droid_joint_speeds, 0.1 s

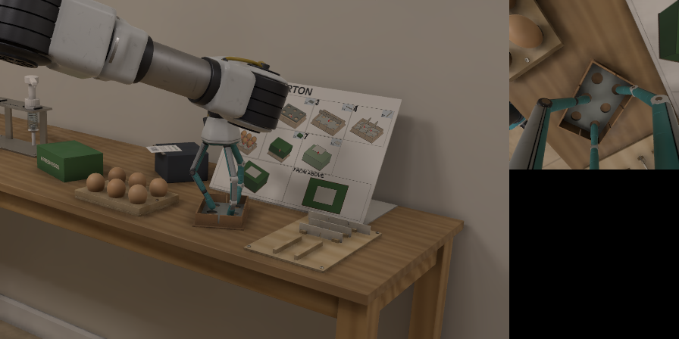R joints 69 32 -79 89 70 -89 121, 637 -156 25, 1 -2 -100, 40 -92 2, 72, tips 0 -16 198, 48 29 200, -47 28 200. Torso joints 373. Base. Camera -710 -970 553, 85 46 -27, 49 -87 5

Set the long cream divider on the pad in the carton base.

[0.06, 0.02, 0.07, 0.07, 0.06, -0.11, 0.03, 0.58, 0.000, 0.000, 0.000, 0.000, 0.000, 0.000, 0.000, 0.000, 0.000, 0.000, 0.000, 0.000, 0.00]
